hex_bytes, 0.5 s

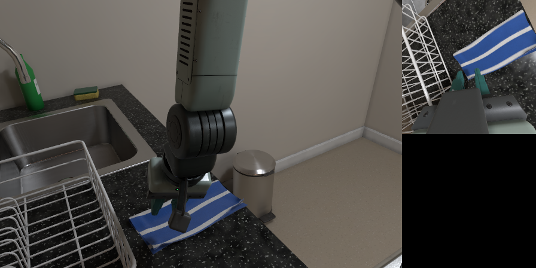R -85 385 427, -34 88 34, 93 26 25, 28. Camera 1383, -3 49 87, 100 5 0

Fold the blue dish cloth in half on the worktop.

9EE8856B876744D5C9B50
